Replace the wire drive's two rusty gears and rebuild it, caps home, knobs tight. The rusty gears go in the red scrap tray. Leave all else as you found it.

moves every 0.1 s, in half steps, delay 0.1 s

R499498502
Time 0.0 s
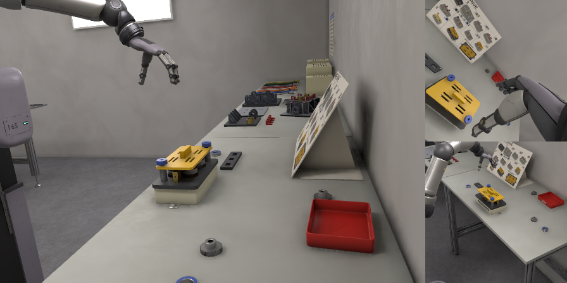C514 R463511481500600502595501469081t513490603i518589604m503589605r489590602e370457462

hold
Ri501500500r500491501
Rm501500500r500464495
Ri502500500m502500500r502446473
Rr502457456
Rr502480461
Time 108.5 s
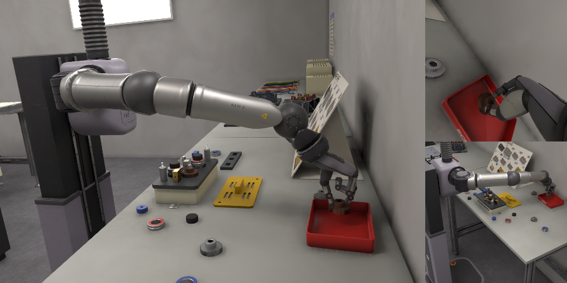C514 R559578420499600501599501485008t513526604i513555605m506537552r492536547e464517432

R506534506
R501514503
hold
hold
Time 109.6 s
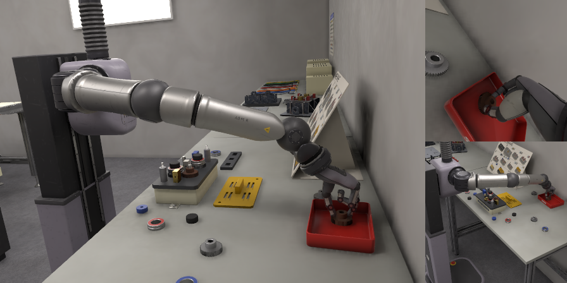C514 R560582421500600501599501485012t513523604i513558605m506537552r492536547e466520434

R500454529500492500500t500497500m500500502r500499502
R499458555500484500500m500500505r500499504
R499470584500476500500m500500506r500499505
R499484605500472500500m500500505r500499505e498482499
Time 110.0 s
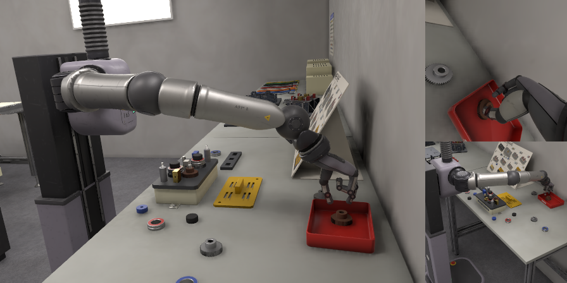C514 R560576428499600501600501492015t513520604i513559605m506537557r492535550e465514433

R498494617500470500500t500499500m500500505r500499504
R498504617500470500500m500499503r500499503
R499512598500472500500m500499503r500500502
R497518575500476500500
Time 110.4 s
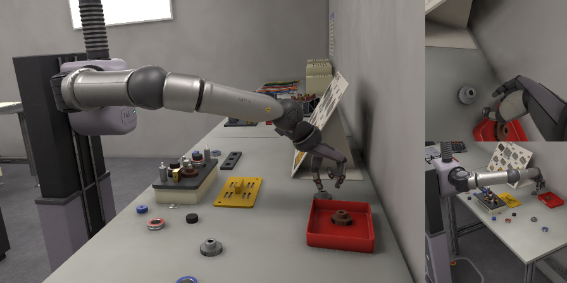C514 R560576444499600501600501507016t513520604i513559605m506537561r492534554e465513433

R497516547r500500501
hold
hold
hold
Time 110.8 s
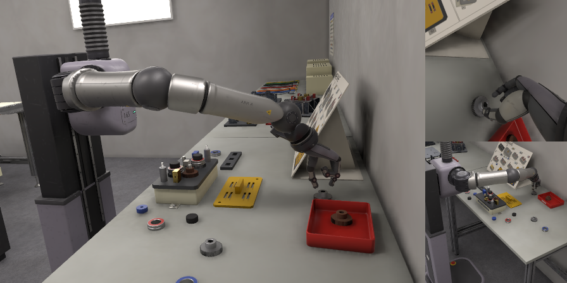C514 R560578451499600501599501516016t513520604i513559605m506536562r492534555e467514435

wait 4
R497496501
hold
hold
hold
R498500503
R496504502
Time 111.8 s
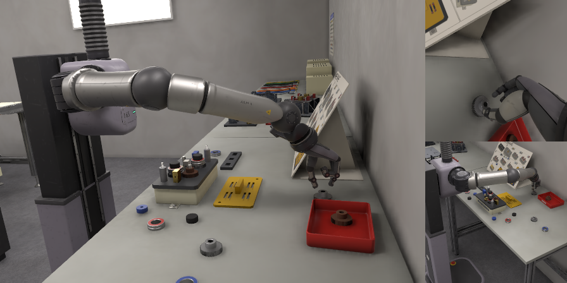C514 R560578451499600501599501516016t513520604i513559605m506536562r492534555e467514435

R496514502
R496520502
R499524502
R499520502
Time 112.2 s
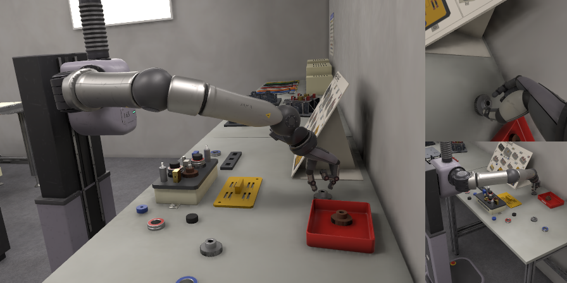C514 R560581451499600501599501516016t513520604i513559605m506536562r492534555e467515435

R499512502
hold
hold
hold
Rt500503500i500496500
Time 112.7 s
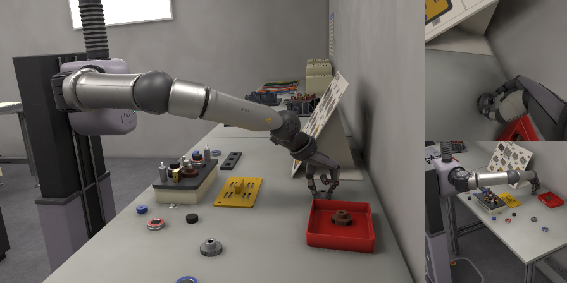C514 R560583451499600501599501516016t513520604i513559605m506536562r492534555e467516436

Rt500504500
Ri500496500
Rt499504500i500496500
Ri500495500
Rt500501500i500498500
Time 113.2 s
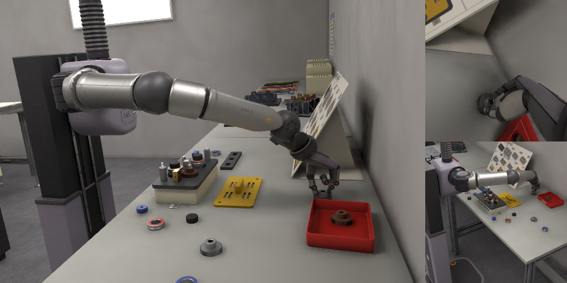C514 R560583451499600501599501516010t513523604i513555606m506536562r492534555e467516436

Rt501505498i501494498m500501498r500500499
Rt501508498i501492497m500500497r500500497
hold
Rt500509498i501491498m500500497
Rr500500498
R499494502m500500497r500500498
R498486503500498500500r500500498
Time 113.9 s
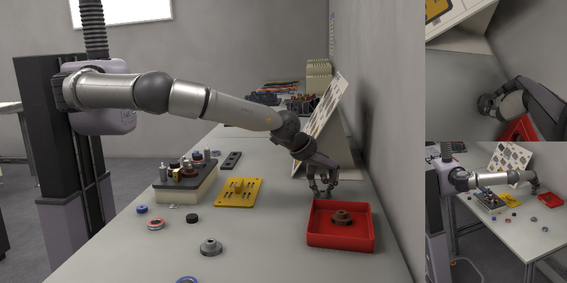C514 R560583451499600501599501516009t513524604i513553605m506537558r492534551e467516436

R492460504500496500500
R481432507500492500500t501506499i501495499m500500497r500500498e477466473
R458408512500486500500t501504499i501496499m500501498r500501499e461450454
R434400518500478500500t501505499m500501500
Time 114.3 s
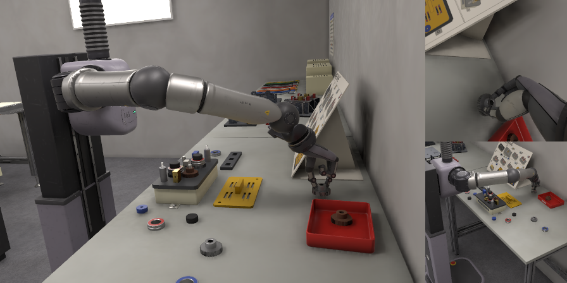C514 R557575452499600501598501519009t513524604i513554606m506537555r492534549e464511432

R412406527500474500500t501506498i501494498
R397418534500472500500t500507498i500493498
R384432540500472500500t501508498i501492498m500500499r500501499
R380442542500472500500t500509498i501491497m500500498e414470445
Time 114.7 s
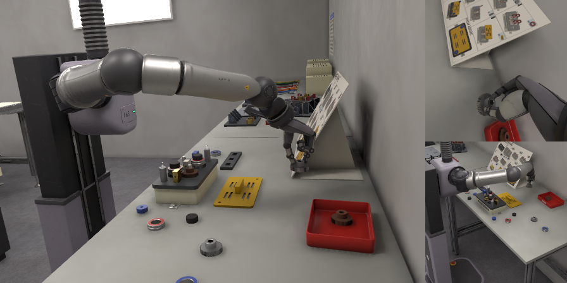C514 R544562456500600501595500532009t513524604i513554605m506537556r492535549e455503424

R375454546502472501500t501510498i502490497r500501498e415482450
R378466545501474503500e418490457
R394482542501476503500m500500499e435498468
R417498533499480502500
